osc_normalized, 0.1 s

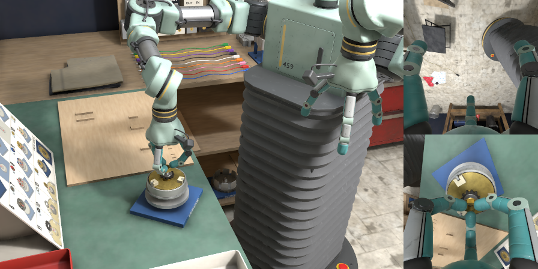R 533 -101 898, 1 2 -100, 81 -59 0, 14, tips 0 -15 132, 14 7 132, -12 7 131. L 401 273 1133, 0 0 -100, 0 -100 0, 142, tips 0 82 147, 71 -41 147, -71 -41 147. Base. Camera 1159 589 1601, -62 -57 -54, -68 73 2

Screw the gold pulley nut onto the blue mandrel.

[-0.002, -0.003, -0.007, 0.000, 0.000, 0.000, 0.99, 0.000, 0.000, 0.000, 0.000, 0.000, 0.000, 0.000, 0.000, 0.000, 0.000, 0.000, 0.000, 0.000, 0.000, 0.000, -1.00, 0.000, 0.000, 0.000, 0.000, 0.000, 0.000, 0.000, 0.000, 0.000, 0.000, 0.000, 0.000]
